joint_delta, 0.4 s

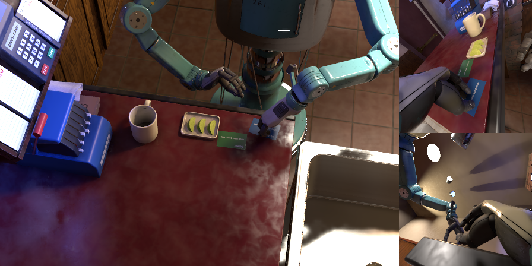R joints 69 42 -121 100 71 80 -17, 423 -60 3, 56 83 0, 0 0 100, 16, tips 15 31 124, 21 62 125, 4 62 125. L joints 84 27 -73 86 78 -67 14, 544 45 17, -13 -5 -99, -71 71 6, 15, tips 15 -31 124, 21 -62 125, 4 -61 125. Torso joints 353. Camera 1523 4 1612, -50 -9 -86, -17 99 0

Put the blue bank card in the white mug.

R499499500499500500500501t500500500i500500500m500500500 L489564484666470493613502t500499501i500500500m499496502
